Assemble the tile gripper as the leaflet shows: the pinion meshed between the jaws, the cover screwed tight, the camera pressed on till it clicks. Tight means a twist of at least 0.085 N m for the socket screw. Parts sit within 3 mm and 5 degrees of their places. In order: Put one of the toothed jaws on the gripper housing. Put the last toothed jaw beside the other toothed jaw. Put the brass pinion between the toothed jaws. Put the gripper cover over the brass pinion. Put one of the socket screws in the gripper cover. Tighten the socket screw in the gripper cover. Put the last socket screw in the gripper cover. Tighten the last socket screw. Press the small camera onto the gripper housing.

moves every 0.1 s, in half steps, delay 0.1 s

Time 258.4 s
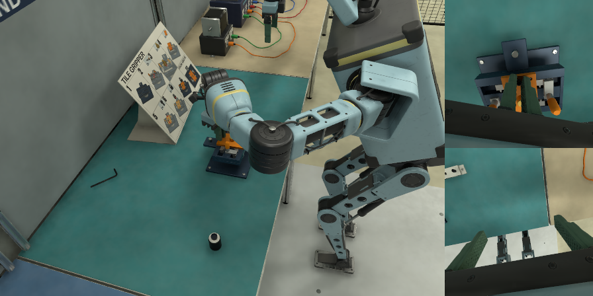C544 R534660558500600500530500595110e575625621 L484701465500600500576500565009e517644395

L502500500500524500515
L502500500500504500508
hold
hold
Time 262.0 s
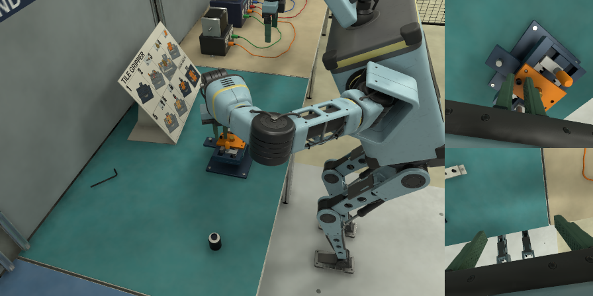C544 R534660558500600500530500595110e575625620 L484701465500600500599500512017e517639396

L500500500500500500500
hold
L500500500500500500483
hold
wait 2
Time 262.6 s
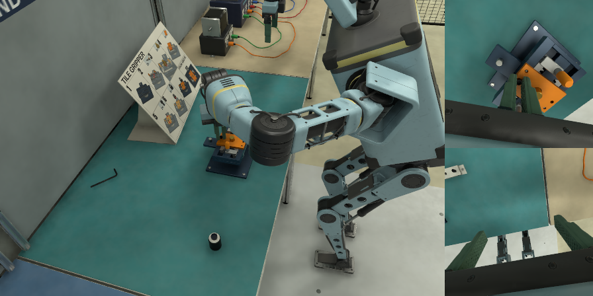C544 R534660558500600500530500595110e575626620 L484701465500600500599500512009e517639396

L500500500500508500500
L500500500500546500500
L502500500500588500500e500500500
L502500500500608500500
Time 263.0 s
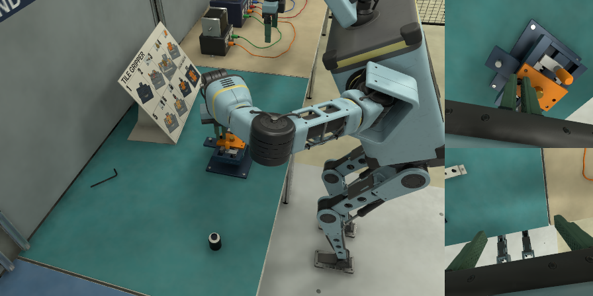C544 R534660558500600500530500595110e575625620 L484701465500600500598500479009e517639396

L502500500500610500500
L502500500500610500500
L502500500500612500500e498502500
L502500500498612498500e498498502
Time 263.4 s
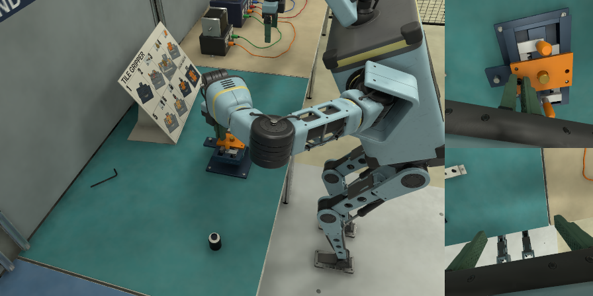C544 R534660558500600500530500595110e575625621 L484701465499600500559500419009e517641395

L502500500498612498500e498500502
L502500500500612500500e500504500
L502500500500612500500e500504498
L502500500500610498500e498504500
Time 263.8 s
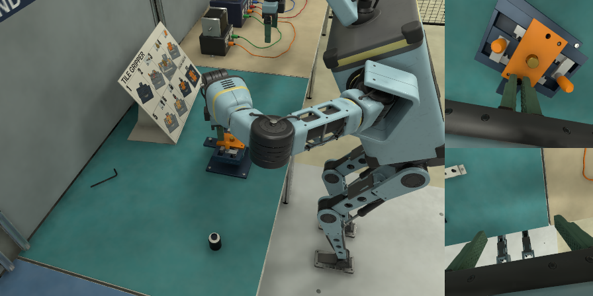C544 R534660558500600500530500595110e575625621 L484701465499600500479500402009e517641395

L502500500500610498500e498504502
L502500500498612500500e498504500
L502500500500612500500e500504500
L502500500500612500500e500504500
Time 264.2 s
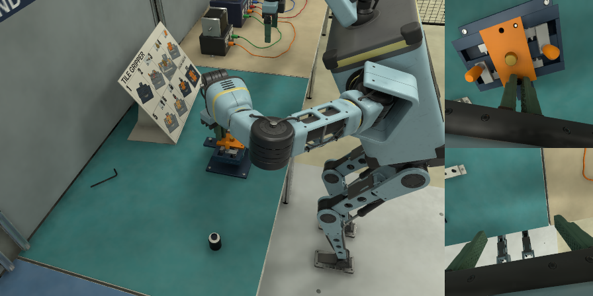C544 R534660558500600500530500595110e575625621 L485701465500600500409500459009e517642395

L502500500500612500500e500504500
L502500500498610500500e500504500
L502500500498610500500e500504500
L502500500500612500500e500504500
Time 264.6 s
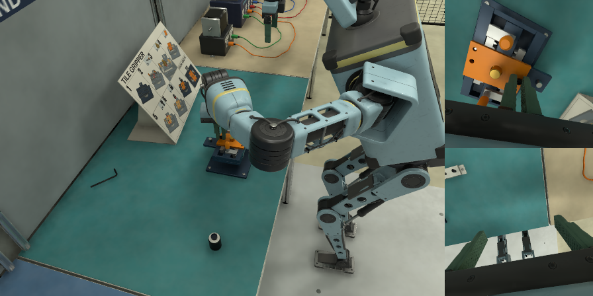C544 R534660558500600500530500595110e575625620 L485701465499600500408499540009e517643395

L502500500500612498500e500502500
L502500500500612498500e498504502
L502498500500610500500e498504502
L502498500500610500500e500502500
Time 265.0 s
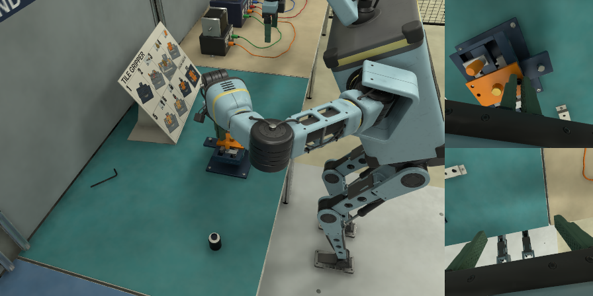C544 R534660558500600500530500595110e575625621 L485701465500600500468500595009e517644395

L502498500500612500500e498502502
L502498500500612500500e498504502
L500498500500610500500e498504502
L500498502500612500500e498502502
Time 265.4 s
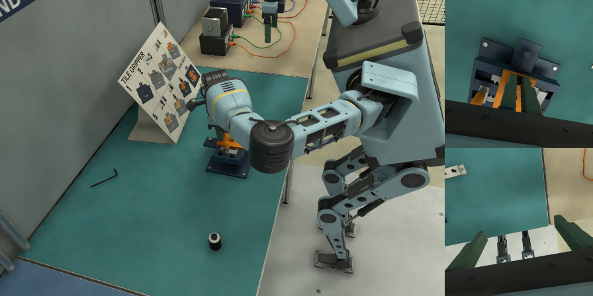C544 R534660558500600500530500595110e575625621 L484701465500600500549500587009e517644395

L500498502500604500500e498502502
L500498502500564500500
L500498502500524500515
L500498502500504500508
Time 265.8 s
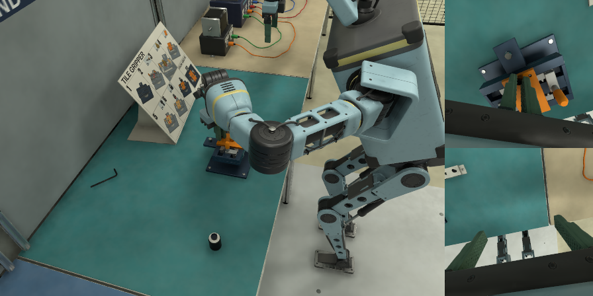C544 R534660558500600500530500595110e575625621 L484701465500600500585500553017e517645395

hold
hold
L500500498500492500500
L500500498500454500500
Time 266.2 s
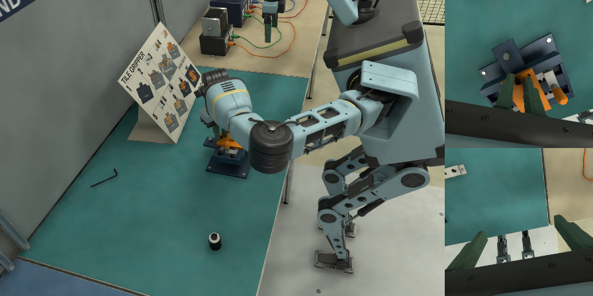C544 R534660558500600500530500595110e575625621 L484701465500600500583500555017e517645395

L500500500500412500500
L500500500500392500500e500494500
L500502500500390500500e500490502
L500500500500388500500e500494500
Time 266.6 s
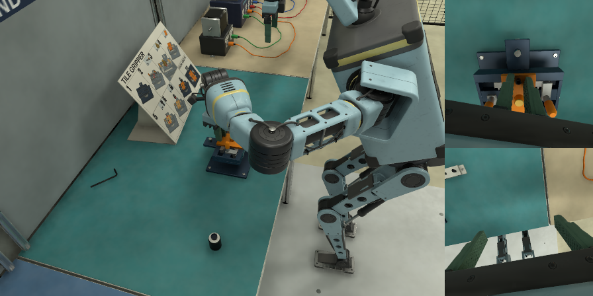C544 R534660558500600500530500595110e575625621 L484701465500600500535500594017e517644395

L500498502500388502500e500498500
L502504500500388500500
L500498500500388500500e502494498
L500500498500390500500e502492500
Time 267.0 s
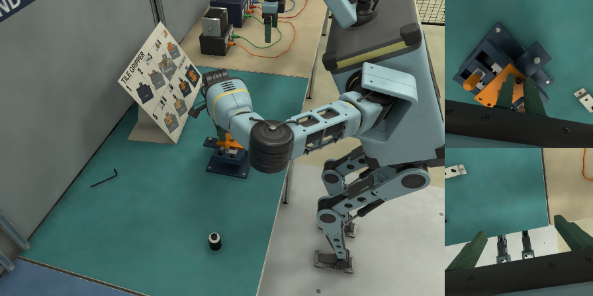C544 R534660558500600500530500595110e575626620 L485701465500600500454500589017e517644395

L500500500500390500500e500496500
L500500500500388500500e500494502
L500502500500388500500e500496500
L498498500500390500500e500494500
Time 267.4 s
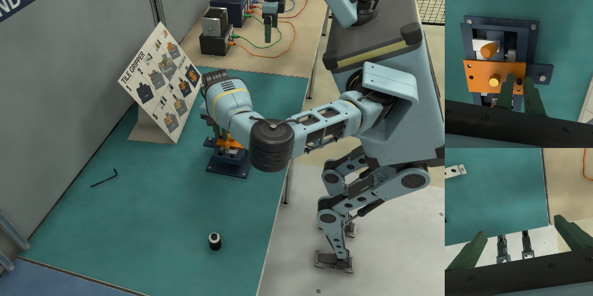C544 R534659558500600500530500595110e575625620 L484701465499600500401499515017e517642395

L502504498500390500500e500498500
L500496500500388502500e502494500
L500498500500388500500e500496500
L500502500502388500500e500496500
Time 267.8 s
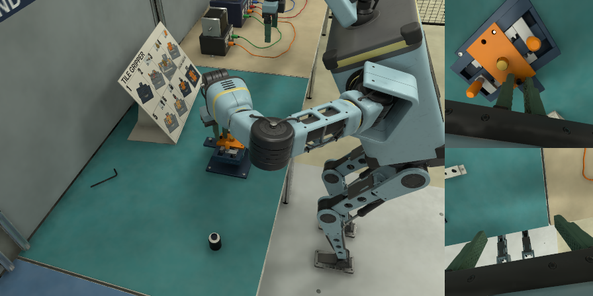C544 R534660558500600500530500595110e575625621 L485701465499600500416499445017e517642395

L500502500500388500500e500496500
L500498500500390500500e500496500
L500500500500390500500e500496500
L500500500500388500500e500496500
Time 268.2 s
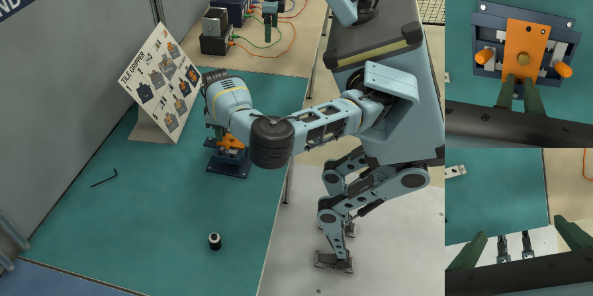C544 R534660558500600500530500595110e575625621 L485701465500600499494499400017e517641395

L500500500500388500500e500496500
L500500500500388500500e500496500
L500500500500388502500e502496500
L500502500500390502500e502496500
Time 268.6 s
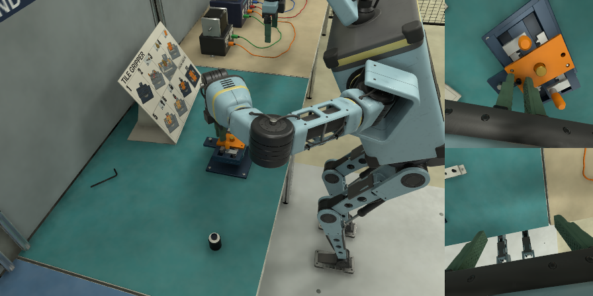C544 R534660558500600500530500595110e575625621 L484701465500600499563499422017e517640396

L500502500502390500500e502494502
L500500500502388500500
L500498500500396500500
L500498500500436500500
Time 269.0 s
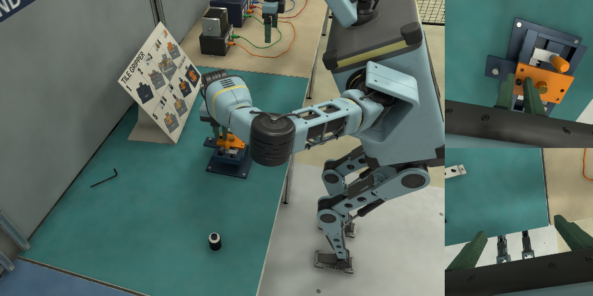C544 R534660558500600500530500595110e575625620 L485701465500600500600500494017e517639396

L500502500500476500500
hold
hold
L500500500500502500483
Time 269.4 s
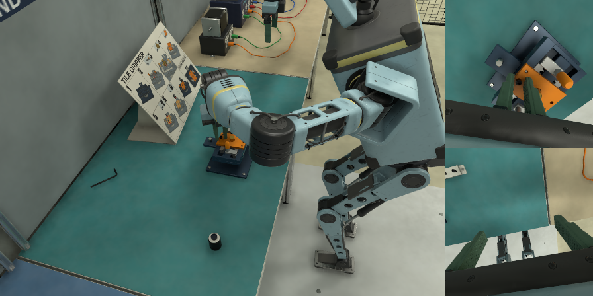C544 R534660558500600500530500595110e575625621 L484701465500600500599500513017e517639396

hold
hold
hold
L502500500500508500500
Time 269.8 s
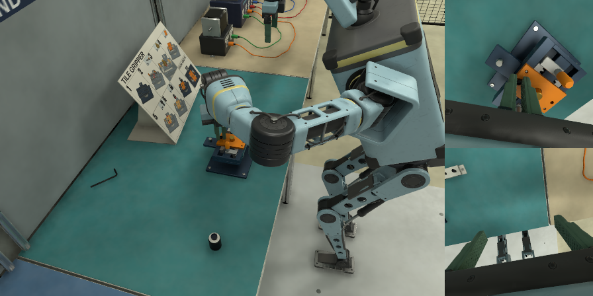C544 R534660558500600500530500595110e575625620 L484701465500600500599500513009e517639396

L502500500500546500500
L502500500500588500500e500498500
L502500500500606500500e500498500
L502500500498610500500e500502500
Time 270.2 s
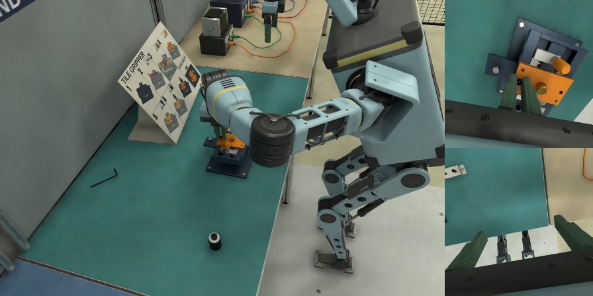C544 R534660558500600500530500595110e575624621 L484701465499600500587501450009e517639395

L502498500498612498500e498506500
L502498500500612498500e500504500
L502498500500612498500e500502498
L502498500500610500500e500504500
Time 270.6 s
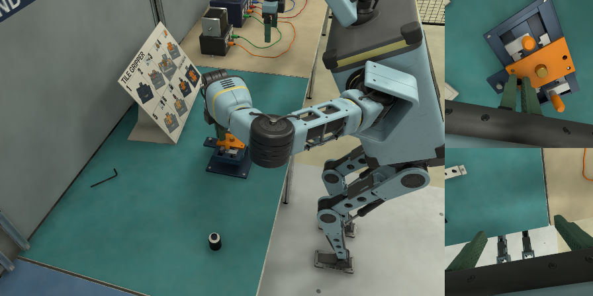C544 R534660558500600500530500595110e575625621 L484701465500600500531500405009e517640395

L502498500500610500500e500504500
L502498500500612500500e498504500
L502498500500612500500e500504500
L502498500500612500500e500504500
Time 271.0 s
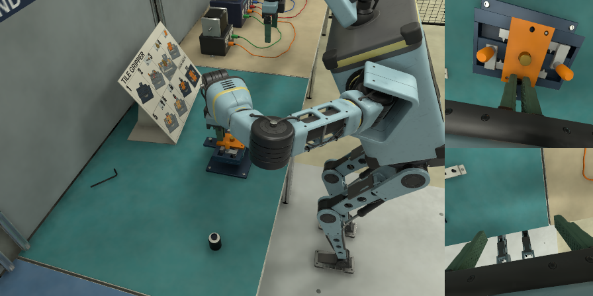C544 R534660558500600500530500595110e575625621 L485701465499600500451500413009e517641395

L502498500498612500500e498504500
L502498500498610500500e498504500
L502498500500612498500e498502500
L502498500500612498500e500502500
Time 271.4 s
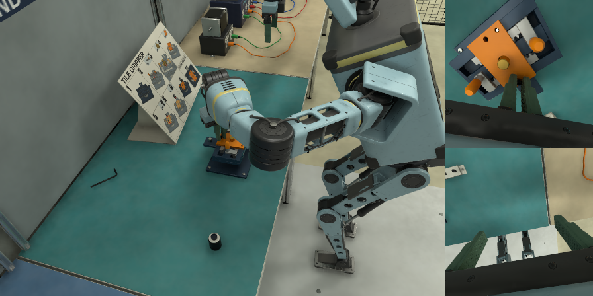C544 R534660558500600500530500595110e575626620 L485701465500600500402500478009e517642395

Re500500502 L502498500500610500500e500504500
L500498500500612500500e500502500
L500498500500612500500
L500498500498610500500
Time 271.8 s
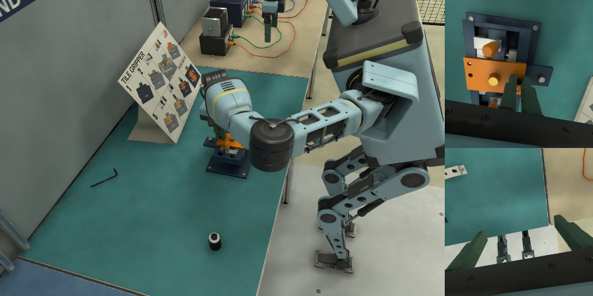C544 R534660558500600500530500595110e575625621 L485701465500600500425500566009e517643395

L500498500498610500500
L500498500500612500500e500498500
L500498500500612500500
L502498500500612500500
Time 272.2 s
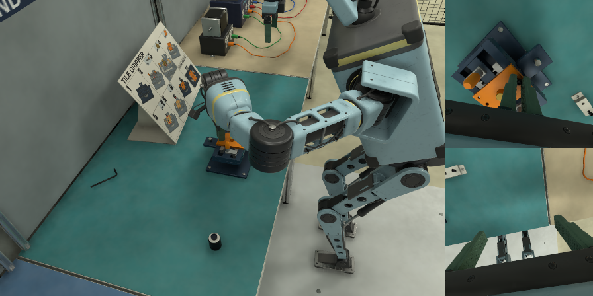C544 R534660558500600500530500595110e575625621 L484701465500600500498500600009e517644395

L502498500500612500500
L502498500500612500500e500500500
L502498500500610500500e500496500
L502498500500604500500
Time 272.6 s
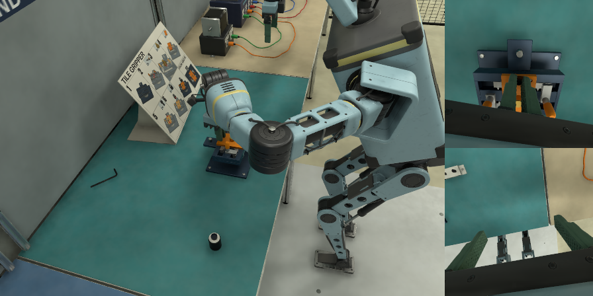C544 R534660558500600500530500595110e575626621 L484701465499600500566501576009e517645395

L502498500500566498500
L502498500500524498514
L502498500500504500508
hold
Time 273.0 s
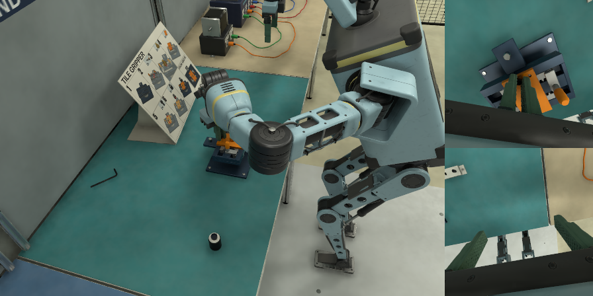C544 R534660558500600500530500595110e575626620 L485701465500600500585500553017e517645395

L500500500500498500500
L498502500500490500500
L500500500500454500500
L500500500500412500500e500496500
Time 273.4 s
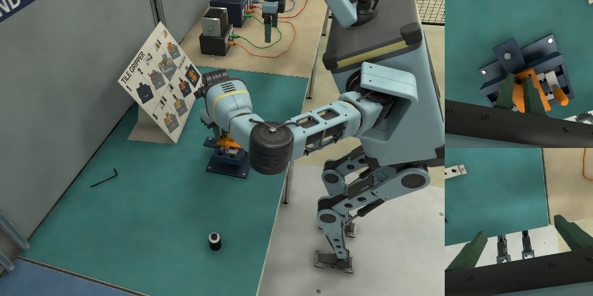C544 R534660558500600500530500595110e575626620 L485701465500600500570500572017e517645395

L500500500500392500500e500492502
L500500500500390500500e500496500
L498500500500390500500e500496500
L500504500500388500500e500498500
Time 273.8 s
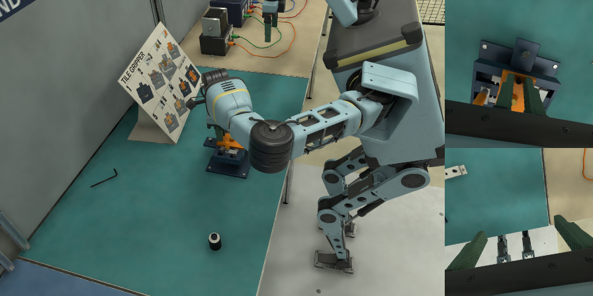C544 R534660558500600500530500595110e574626621 L485701465500600500505500600017e517644395

L500498500500388502500e502494500
L502500500500390500500e502496498
L500502500500388500500e500496500
L500502500500388500500e500498500
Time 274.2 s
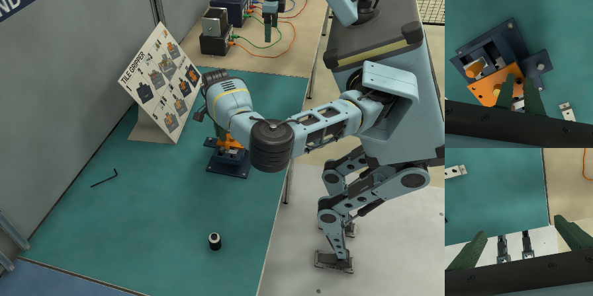C544 R534660558500600500530500595110e575626621 L485701465500600500429500570017e517643395

L498498500500390500500e500496500
L500500500500390500500e500494500
L500500500500388500500e502496500
L500498500500388500500e500496500
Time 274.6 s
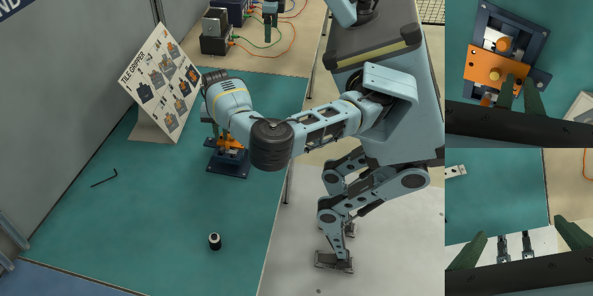C544 R534660558500600500530500595110e575626620 L485701465500600500400500495017e517642395

L500500500500388500500e500496500
L502502500500390500500e500498500
L500498502500390502500e502496500
L500500500500388500500e500496500
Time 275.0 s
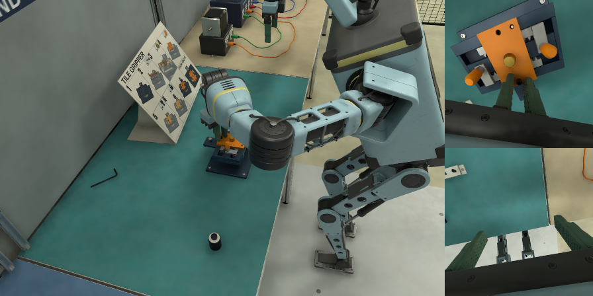C544 R534660558500600500530500595110e575626621 L485701465499600500445499416017e517642395

L500500500502388500500e500496500
L500500500500390500500e502496500
L500498500500390500500e500494500
L500500500500388500500e500494500
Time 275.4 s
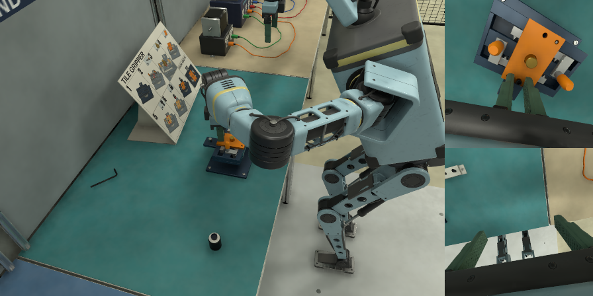C544 R534660558500600500530500595110e575625621 L485701465500600500525500403017e517641395

L500500500500388500500e502498500
L500500500500390500500e500498500
L500500500500390502500e502496502
L500500500500388502500e502492500
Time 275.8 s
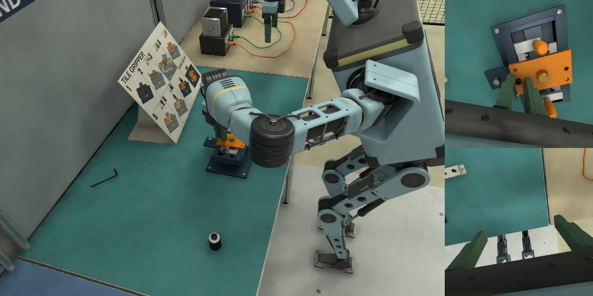C544 R534660558500600500530500595110e575625621 L484701465500600500583500444017e517640396

L500500500500388500500e502492500
L498498500500396500500
L500500498500436500500
L500498500500478500500
